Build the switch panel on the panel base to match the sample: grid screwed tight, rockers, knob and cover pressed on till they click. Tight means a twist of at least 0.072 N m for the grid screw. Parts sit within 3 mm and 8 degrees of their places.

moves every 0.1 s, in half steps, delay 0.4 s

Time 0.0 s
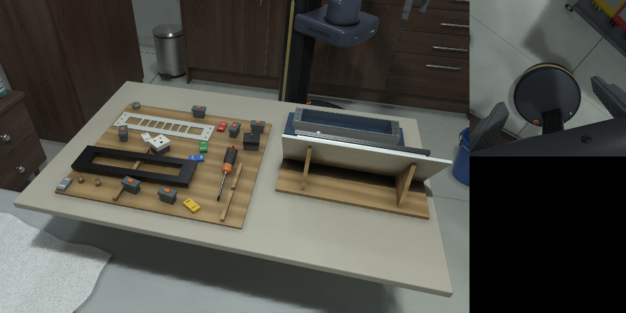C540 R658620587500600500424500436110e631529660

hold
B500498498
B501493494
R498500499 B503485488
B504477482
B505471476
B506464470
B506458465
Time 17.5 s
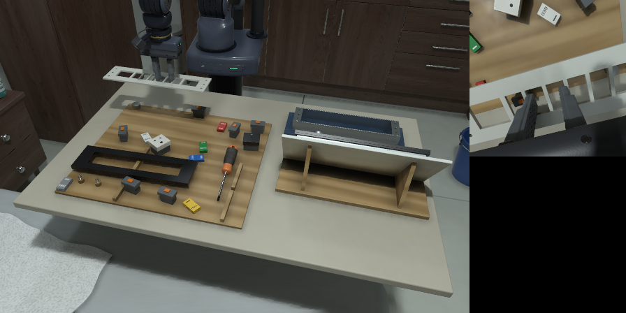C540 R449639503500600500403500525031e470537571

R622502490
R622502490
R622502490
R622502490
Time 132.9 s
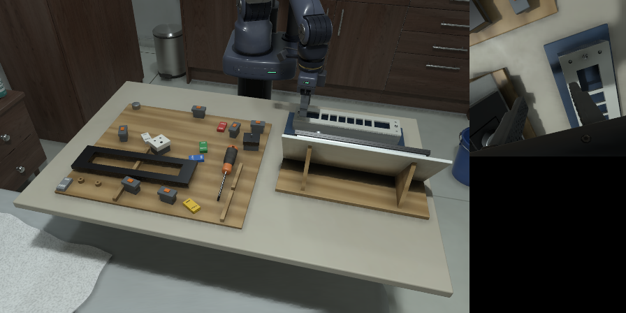C540 R547651481501600500527500596057e533546550

R410520471499488502500
R445532482499492502500
R473538493
R494524500
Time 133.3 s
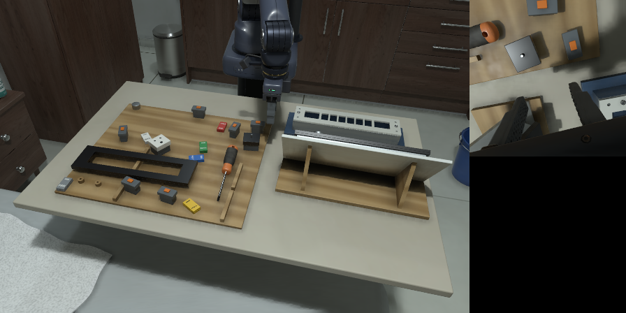C540 R523652473501600500516500599057e522549546

hold
hold
hold
hold
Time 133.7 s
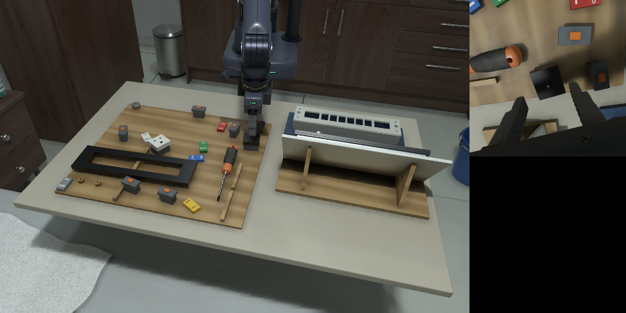C540 R512659470500600500511500599057e516554540

hold
R496522505498498499500
R495546507498496499500
R496552505
R499542502
R499524502
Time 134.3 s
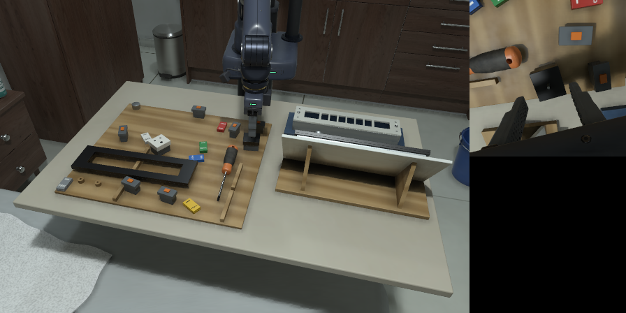C540 R513660470500600500511500599057e516554540

R499506502500500500500
hold
R499498502500500500460
R499498502500500500460
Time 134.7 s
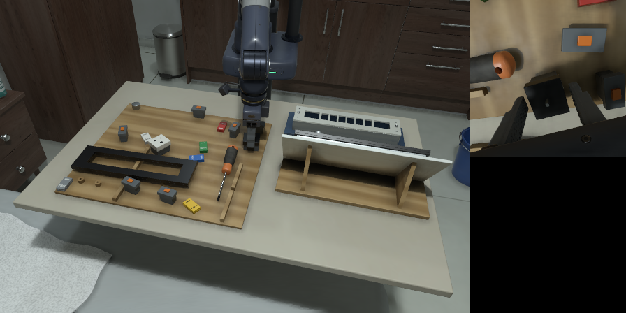C540 R512670470500600500510500600057e516558536

R499498502500500500460
R499498502500500500460
R499498502500500500490
R499498502500500500490
R499498502500500500490
